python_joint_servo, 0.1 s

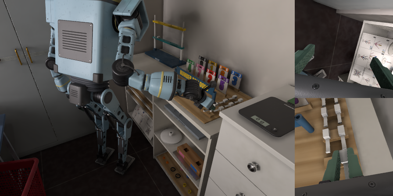R joints -46 14 71 93 95 -45 -49, -24 -729 849, 58 -40 -71, -56 -83 1, 15. L joints 1 26 -47 46 -137 -21 -115, 132 298 441, 55 -22 -80, 66 -48 58, 110. Torso joints 473. Base. Camera -882 -819 1435, 74 39 -55, 45 -89 -3
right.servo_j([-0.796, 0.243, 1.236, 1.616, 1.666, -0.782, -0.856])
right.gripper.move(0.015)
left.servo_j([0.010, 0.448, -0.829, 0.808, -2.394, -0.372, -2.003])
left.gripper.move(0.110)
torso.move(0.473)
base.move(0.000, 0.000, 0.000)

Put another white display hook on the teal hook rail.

right.servo_j([-0.801, 0.242, 1.230, 1.638, 1.652, -0.773, -0.829])
right.gripper.move(0.000)
